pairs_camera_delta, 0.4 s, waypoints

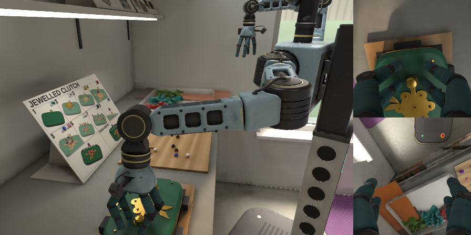R 362 -335 1272, 0 93 36, -62 28 -73, 112, tips 19 -66 131, 19 66 131, -19 66 131, -19 -66 131. L -90 226 532, -5 98 20, -95 -11 29, 31, tips 19 24 131, 19 -23 131, -19 -24 131, -19 24 131. Base. Camera 476, 0 -93 -36

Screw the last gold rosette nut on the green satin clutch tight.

R: position x=+0 y=+0 z=+0 rotation rx=-0.1 ry=+0.0 rz=+0.0 | L: position x=+1 y=-11 z=-5 grip=+1 thumb thumb_x=+0 thumb_y=+0 thumb_z=+0 index index_x=+0 index_y=-1 index_z=+0 middle middle_x=+0 middle_y=+1 middle_z=+0 ring ring_x=+0 ring_y=-1 ring_z=+0 | base forward=+0 left=+0 turn_left=+0.0
